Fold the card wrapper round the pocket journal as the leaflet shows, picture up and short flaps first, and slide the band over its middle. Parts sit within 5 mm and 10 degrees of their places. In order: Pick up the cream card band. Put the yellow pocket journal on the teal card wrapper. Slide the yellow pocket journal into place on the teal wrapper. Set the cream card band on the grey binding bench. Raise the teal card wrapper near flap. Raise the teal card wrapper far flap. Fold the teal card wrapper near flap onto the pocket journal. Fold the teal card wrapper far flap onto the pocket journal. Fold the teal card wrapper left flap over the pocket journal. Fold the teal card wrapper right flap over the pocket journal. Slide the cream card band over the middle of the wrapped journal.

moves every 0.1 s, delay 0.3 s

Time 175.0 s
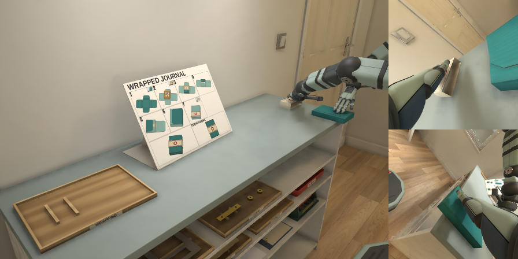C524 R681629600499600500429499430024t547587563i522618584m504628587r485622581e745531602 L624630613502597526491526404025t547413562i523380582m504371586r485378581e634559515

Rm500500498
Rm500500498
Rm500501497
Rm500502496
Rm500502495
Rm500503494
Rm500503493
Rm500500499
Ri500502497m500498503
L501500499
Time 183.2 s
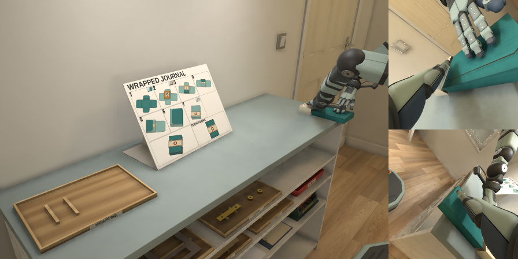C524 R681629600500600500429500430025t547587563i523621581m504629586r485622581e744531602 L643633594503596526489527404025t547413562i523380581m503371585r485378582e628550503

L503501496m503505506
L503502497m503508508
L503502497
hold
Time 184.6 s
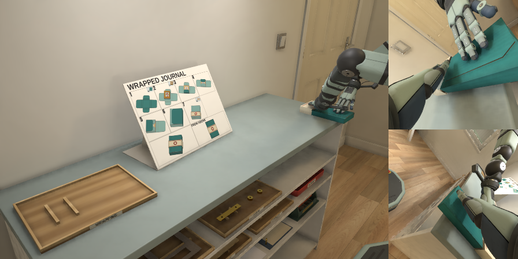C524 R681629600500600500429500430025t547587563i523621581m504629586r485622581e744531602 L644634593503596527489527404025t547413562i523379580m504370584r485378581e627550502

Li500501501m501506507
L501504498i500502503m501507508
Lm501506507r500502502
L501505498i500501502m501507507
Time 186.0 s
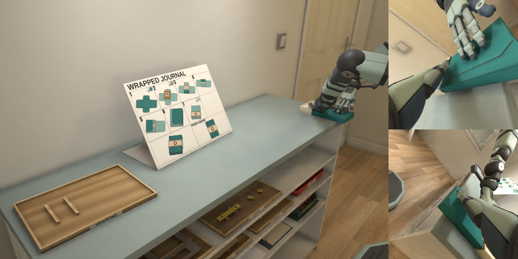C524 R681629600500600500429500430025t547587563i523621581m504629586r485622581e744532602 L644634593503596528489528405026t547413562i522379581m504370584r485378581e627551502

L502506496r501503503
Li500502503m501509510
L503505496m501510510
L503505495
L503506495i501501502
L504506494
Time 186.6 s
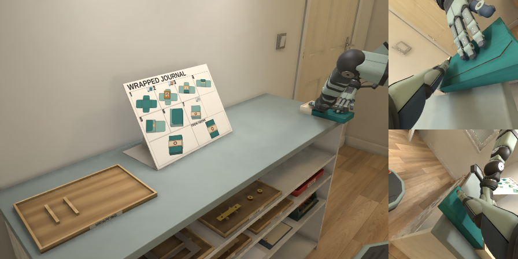C524 R681629600500600500429500430025t547587563i523621581m504629586r485622581e744532602 L644634592503596528489528405026t547413562i522379581m503370585r485378581e627551501

Li501502502m502510510
L503505495i501502503
Li501501501m503510510
Li502501501
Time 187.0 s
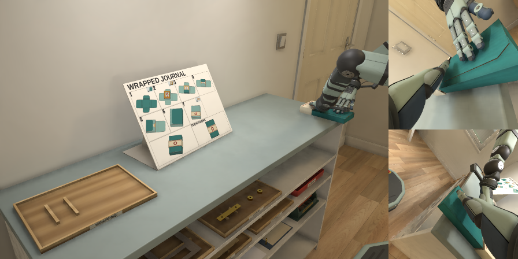C524 R681629600500600500429500430025t547587563i523621581m504629585r485622581e744532602 L645634592503596528489528405025t547413562i522380582m502371585r485379582e627550501

Li502501501
Li501501500m504510510
hold
Li501501501
Li501502502
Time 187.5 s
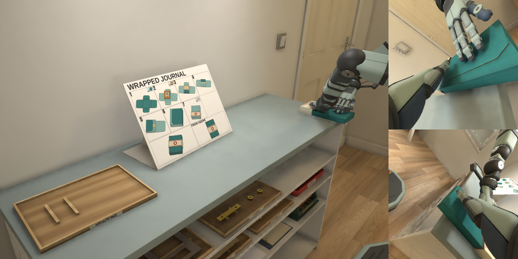C524 R681629600500600500429500430025t547587563i523621581m504629586r485622581e744532602 L645634591503596528489528405025t547413562i523380582m503371585r485379582e627550501

Li500502502
Rm499498503 Li500501501m504511510
Li500501502
R501500499m498498503 Lr500501502
Li500501501m505510510
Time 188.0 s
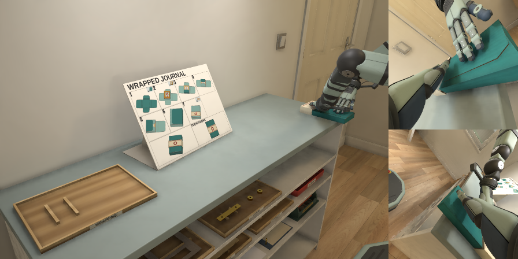C524 R681629600500600500429500430025t547587563i523621581m504629585r485622581e744532602 L645634591503596528489528405025t547413562i523380582m503371585r485379582e627550501

R503500498m498496504 Li499500500
R505499497m499498502e504500502 Lr500503503
R507500496m500496504 Li499501501r500504504
R508500495m501499502 Li499501501r500503503
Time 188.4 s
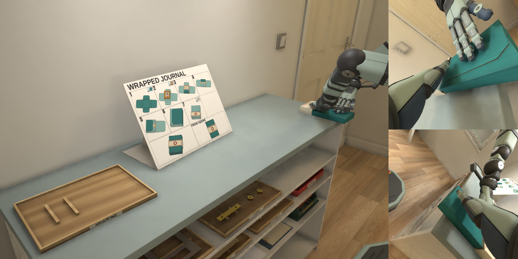C524 R681629600500600500429500430025t547587563i523621581m503629586r485622581e745531602 L645634591503596528489528405025t547413562i523380582m503371585r485378582e627550501

R508500494m502500501 Lr500501501
R508500493
R509500494m503497503 Lr500501500
R509500494m503499500 Lr500501500
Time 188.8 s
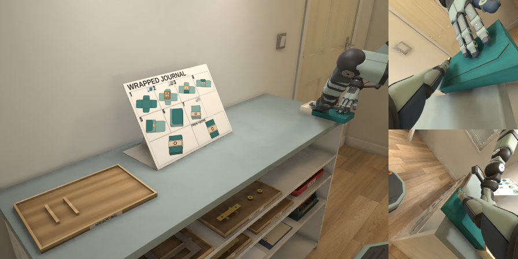C524 R684629598500600500429500430025t547587563i523621581m501628587r485622581e747530603 L645634591503596528489528405025t547413562i522380582m504371586r485379583e627550501

R509500494
R509501494 Lr500502502
R508501493m503501498 Lr500501502
R508501494m503501498 Lm504511509
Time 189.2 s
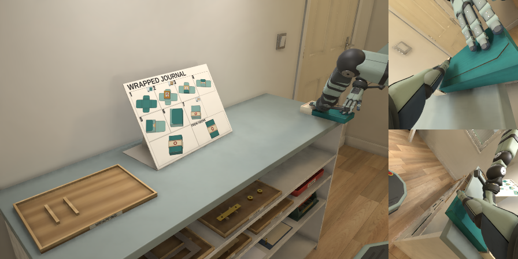C524 R687629596499600500429500430025t547587563i523621581m502627588r485622581e749528603 L645634591503596528489528405025t547413562i522380581m504371585r485379582e627550501

R508501494m503501498
R508501494m503501498 Lr500500501
R508501494m503501497 Lm504512510
R506502495m503501497 Lm504511510
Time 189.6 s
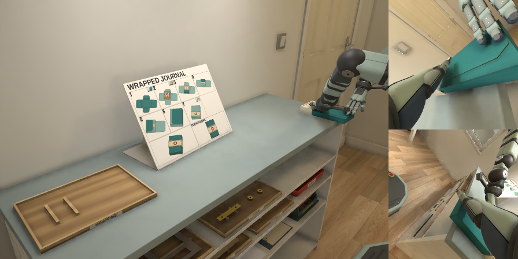C524 R690629593499600500429500430025t547587563i523621581m503628587r485622581e751527602 L645634591503596528489528405025t547413562i522380581m504371585r485379582e627550501

R504502496m500500499r500499501
Rm498500500r500499501
R502501498500499500500m498500500
R501500499m498503496 Lr499501500
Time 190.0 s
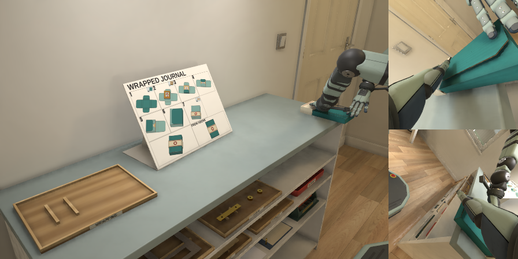C524 R693630591500600500429500430024t547587563i523621581m506627588r485623581e751526602 L645634591503596528489528405025t547413562i522380581m504372585r485378582e627550501

Rr501501499 Li500501500m503510510
Rr501501498 Lr499500500
Lm503511511r500501500
Rr501500499 Li500501501
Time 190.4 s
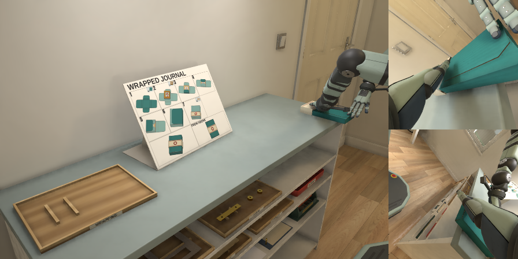C524 R693630591500600500429500429024t547587563i523621581m504626589r484621583e752526602 L645634591503596528489528405025t547413562i522380581m504372585r485378582e627550501

Rr501501498 L502505497i500500501
Rr501501497 Lm503511511r500499500
Rr501501497 Li500501502r500499499
Rr501501496 Li500501501m503511511r500501501
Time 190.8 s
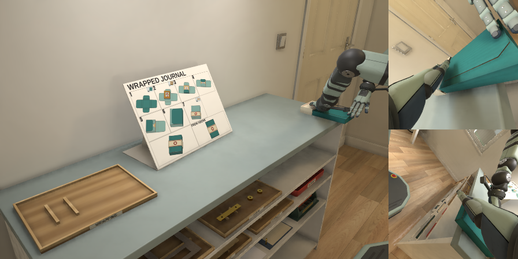C524 R693630591500600500429500429024t547587563i523621581m504626589r485621583e752526602 L645634591503596528489528405025t547413562i522380581m504371585r485379581e627550501

R501501500r501502495 Lr500501501
R502501500r500502494
Rr500501497
R501500500
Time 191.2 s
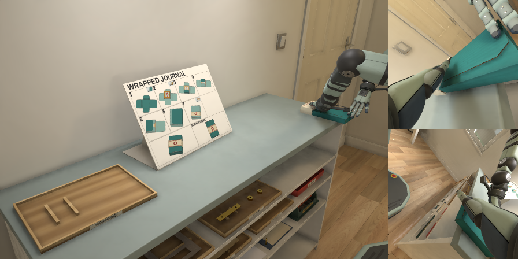C524 R693630591500600500429500429024t547587563i523621581m503626589r486622581e752526602 L645634591503596528489528405025t547413562i522380581m504371585r485378581e627550501

Rm500499500r500499502
Rr500499503
Rm500503496r500498503 Lm502511511
Rr500498503 Li501501501r501500501
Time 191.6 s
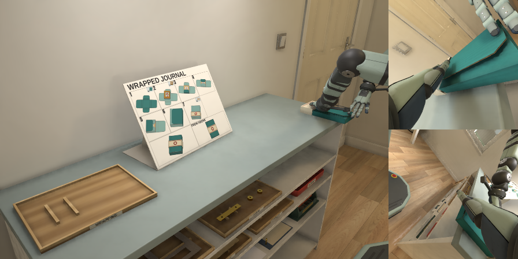C524 R694630591500600500429500429024t547587563i523621581m503626589r485624576e752526603 L645634591503596528489528405025t547413562i522380581m504371585r485378581e627550501

R500500500r500498503
R500501500 Lm503510510
R500502500r500498503 Li500501502r500501500
R500502501 Lr500503503
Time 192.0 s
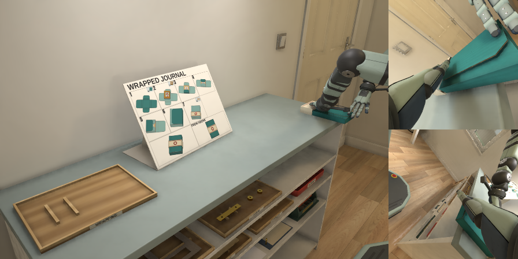C524 R694630591500600500429500429024t547587563i523621581m504626590r485623579e752526603 L645634591503596528489528405025t547413562i523380581m504371585r485378581e627550501

R501502501r500498503 Li500501501r500503503
R501502500 Li501500500r500499499
R500503500r499497504 Li500499500r500499498
Rr499498503 Lr500499497
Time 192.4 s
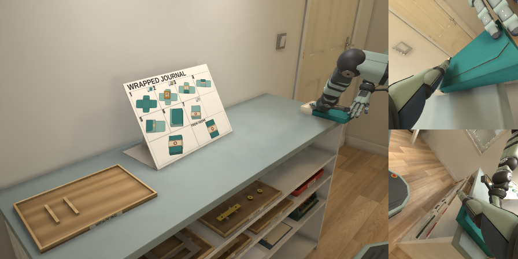C524 R693631592500600500430500429024t547587563i523621581m504626589r486623579e751527603 L645634591503596528489529405025t547413562i523380582m504371586r485379583e627550501

Rr499497504 Li499500500r500501500
Rr499496505 Lm502510509r500500499
Rr499495506 Li499503503r500500501
Rr498494506 Li500500499
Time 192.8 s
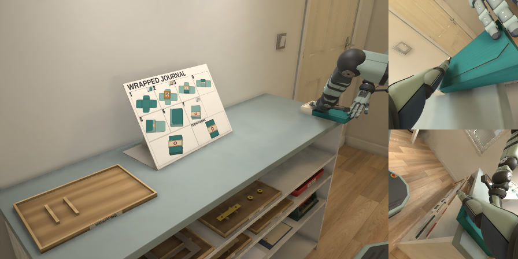C524 R693631592499600500430499429024t547587563i523621581m504626589r486624578e751528603 L645634591503596528489528405025t547413562i523380582m504371586r485379581e627550501

R501502500r498494507 Li500503502m503511509r500500501
R501502500r498494507 L501506497497501501500i500499498m503510509
Li500499497m503511510
Rr499493508 Li500499497m503509509
Li500499497
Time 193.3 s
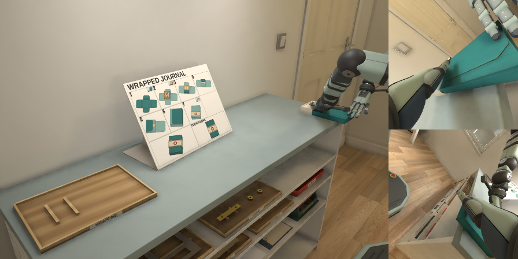C524 R693631592498600499430498429024t547587563i523621581m504626589r485624579e751528603 L646634591503596528489529405024t547413562i522381583m503372586r485378582e627550501

Rr498493507 Li500499497
Li501499497m503511510
Rr498493507 Li501500497
R501502501 Li501499496
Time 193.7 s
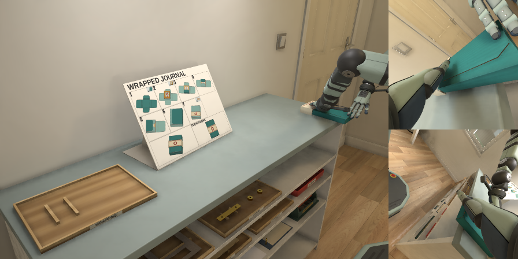C524 R693631591498600499430498429024t547587563i523621581m504626589r486623581e751528603 L645634591503596528489529405025t547413562i522380582m503371585r485378582e627550501

R500502502 Lm504511511
R499502503r498493508 Li500501501r500500499
R499502503 Li499501503
R499503503r497492508
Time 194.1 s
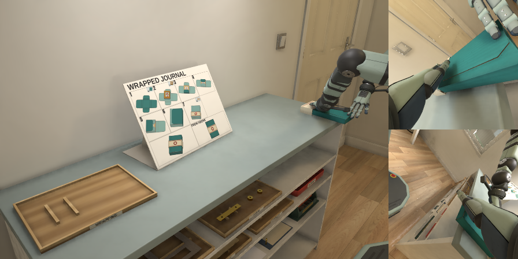C524 R693631592498600499430498429024t547587563i523621581m504626589r486622581e751528603 L645634591503596528489528405025t547413562i523379579m503371585r485378582e627550501

R498503503r496493507 Li499501502r500500501
R498503504 Li500499500
R498503504m500499500r495492508 Li500501501
R498502504 Li500500501r500500499
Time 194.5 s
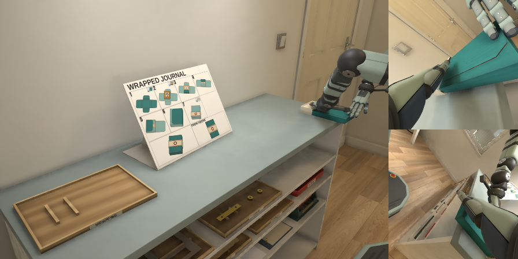C524 R692631592498600499430498428024t547587563i523621581m504626589r487622581e751528603 L645634591503596528489528405025t547413562i522380581m504371585r485378581e627550501

R498502504m500503496r494491508
R498502503 Lr500500499
R498502504
R498502504r495492508 Li500500499
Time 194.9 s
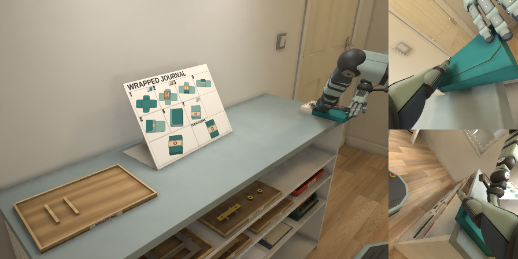C524 R691631593498600499430498428023t547587563i523621581m504624592r486622582e751529603 L645634591503596528489528405025t547413562i522379581m504371585r485378582e627550501

R498502504r496493507
R499502503 Li500501500
R499503503
hold
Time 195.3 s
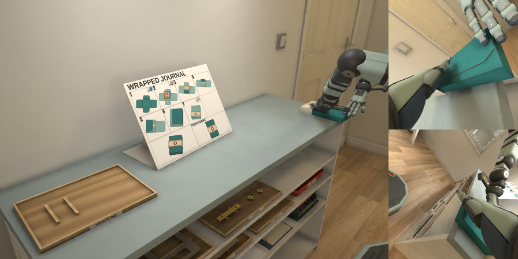C524 R690630595498600499430498428024t547587563i523621581m504626589r485621583e750529603 L645634591503596528489529405025t547413562i522379581m504371586r485379583e627550501

R500502501r497494506 Lr499499498
Lm503511510r499499497
Lr499499497
Lr500499497
Rr498494505 Lr500498496
Rr498495505 Lr500498495
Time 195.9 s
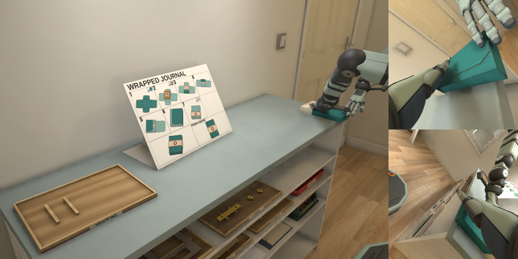C524 R690630595498600499430498429024t547587563i523621581m504626589r484621583e750529604 L645634591503596529489529405025t547413562i522380581m504371586r485379583e627550501

Lr499497494
Li500499500r500498496
Rr498495505 Lr500501502
R500502501 Lr500502503
Rr499495505 L502505498497501500500i500501501r500502504
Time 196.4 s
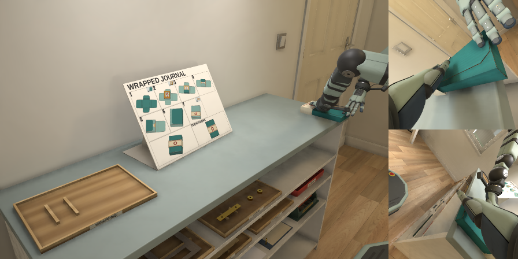C524 R690630595498600499430498429024t547587563i523621581m504626589r484621582e750529603 L645634591503596528489529405025t547413562i522380581m504371585r485377578e627550501

R499502502
R497503504 L502505498496501499500
R496503504 Lr500501500
R495502505r496495505 L501505498r500499499
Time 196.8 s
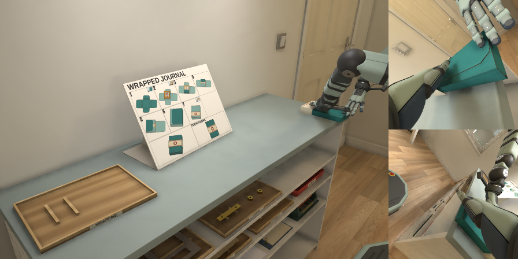C524 R689630596498600499430498429024t547587563i523621581m504626589r485621582e750529603 L645634591503596528489528405025t547413562i522379581m504371585r485377581e627550501

R495502505 L501505498496501499500r501500500
R496502505r495495505 Lr500500499
R497501505 L502504498r500499498
R497501505 L502504498496501499500m502511511r500499499
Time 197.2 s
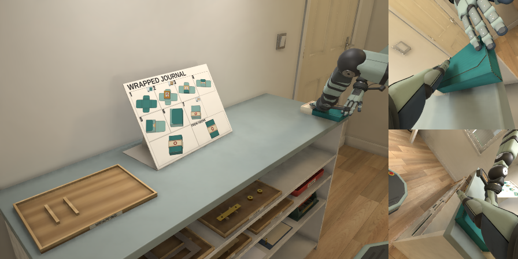C524 R688630597498600499430498429024t547587563i523621581m504626589r487622582e749530604 L646634591504596528489528405025t547413562i522379581m504371585r485378582e627550501

R496502504 Lr500501501
R496501504 L502505498496501500500
R496501505 L502505498496501499500
R496502505 L502505498496501499500
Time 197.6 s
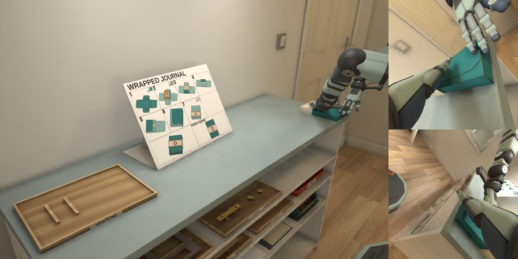C524 R686630599498600499430499428024t547587563i523621581m504626589r485621582e748531604 L646633591506596526489527404025t547413562i522379581m504371585r485377580e627550501

R496502506 L501504498496501499500
R496502505 L502504498495501499500
R496502505r497496504
R496502505 Lm502511510r500501501
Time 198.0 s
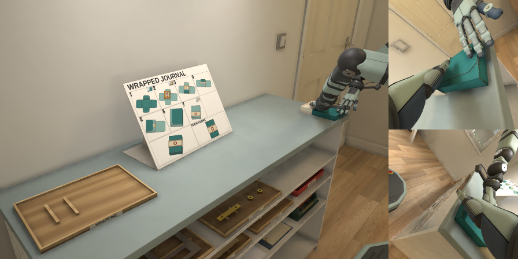C524 R684630601499600499430499429024t547587563i523621581m504626589r485621582e747532604 L646633591507596525490526404025t547413562i522380581m504371586r485378581e627550501

R496502506 L502505497496501499500
R496501506 Lr500501502
R497501505 L502504498496501499500
R497501505m500499500r497496504 L502504498496501499500
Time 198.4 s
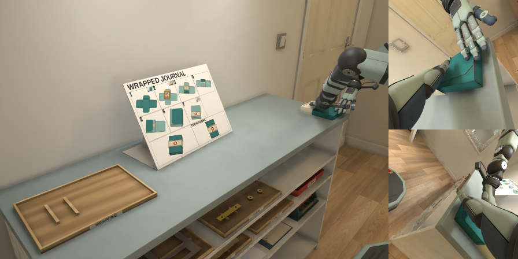C524 R682630603498600499430499428024t547587563i523621581m504626589r485621582e746534604 L646633591508597524490525404025t547413562i522380581m504371585r485378581e627549501

R496501505m500503496 L502504498495501499500r499500500
R496501505 Lr500501501
R496501505m499505494r497497504 L502505498496501499500m502511511
R496501504m499504494 L502505498496501499500r500501501
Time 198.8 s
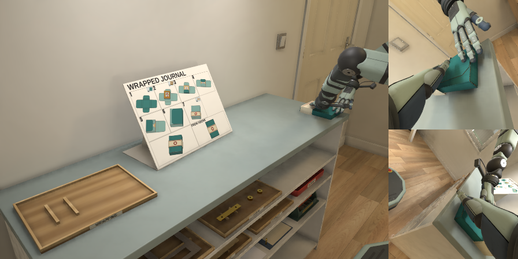C524 R681630605499600500430499428024t547587563i523621581m504625590r485621582e745535604 L646633591510597522490523403025t547413562i522380581m504371585r485378581e627549501

R496501504m499503494 L502504498496501499500
R496501504m499503495r497497503 L502504498496501499500
R497502505m499503494r497497503
R496502505m498502494r497496504 L502505498496501499500
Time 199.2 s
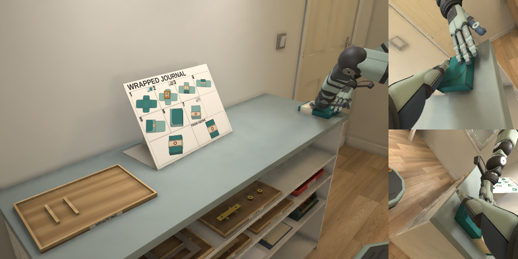C524 R679630606499600500430499429025t547587563i523621581m504628587r485622582e744536604 L646632591511597521490522403025t547413562i522380581m504371586r485377581e627548501

R496502505m498502494 L502504498495501499500r500502501
R495502506m498500496r497497503
R496502506m499501497 L502505498496501499500r500502502
R497503505r497498501 L502505498496501499500r500501501
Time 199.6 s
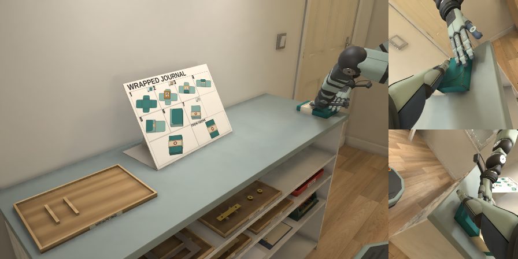C524 R678630608499600499430499428026t547587563i523621581m504629585r485621583e743537604 L646632590513597520491522403025t547413562i522380581m504371586r485377581e627548501

R498503503m501499503r496498501
R499502502m501499504 Lr500501502
Rr495498501
Rr495498500 Lr500502503
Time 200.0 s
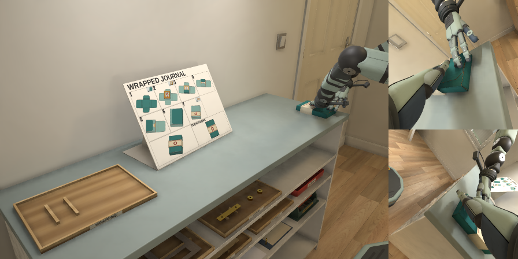C524 R676630610498600499430498428026t547587563i523621581m503630581r487621583e742539605 L646632590514597519491521403025t547413562i522380581m504371586r485378581e627548501

Rr495499499 Lm501512510
Rr495500498
Rm500498503r495500497
Rr495501496
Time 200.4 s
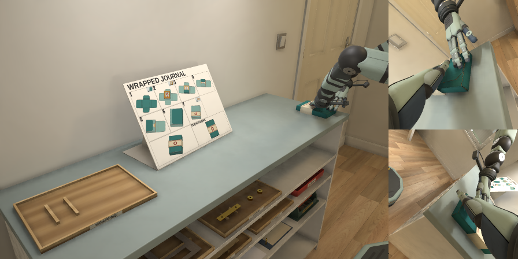C524 R676630610498600499430498428026t547587563i523621581m504630583r486621583e742539605 L646632590514597519491520403025t547413562i522380581m504371586r485378581e628548501

Rr497501496 L501506497
Rm499496505r499500497 Lm502510510
Rm498495506r503499502
Rm498495507r504499503
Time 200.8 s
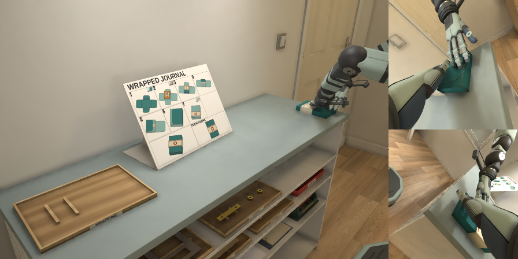C524 R676630610499600499430498429027t547587563i523621581m505632582r481622580e742539605 L646632591514597519491521403025t547413562i522380581m504372586r485378582e628548501

R500500499m498494507r504499503 Lm501511511
R500499499m497493508r502498503
R501498498r501499502
R503497497 Lm501511510
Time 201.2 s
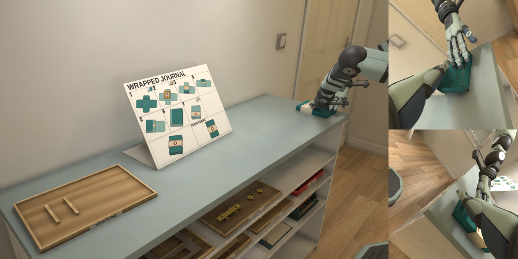C524 R676630610499600499430499429027t547587563i523621581m505632583r483622581e742539605 L646632590513597519491521403025t547413562i522380581m504371586r485378582e627548501

R505496495r500501500
R506496493r500501499 Lr499502502
R506497491500502498500
R506498490499503498500m501497503
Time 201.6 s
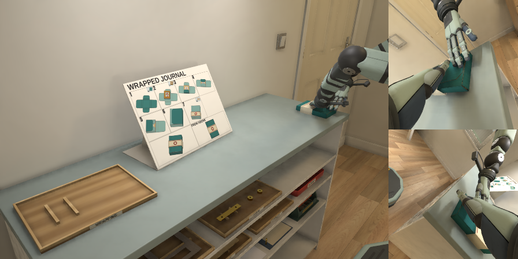C524 R676629609499600500430499429025t547587563i523621581m502628587r485621583e742538604 L646632590514597519490521403025t547413562i522380581m504371586r485378582e627548501

R505499490498503498500m501500500 Lm500510510
R504499491498503498500m502503496 Lr500502502
R504499491498503498500m501504495
R504499491498503498500
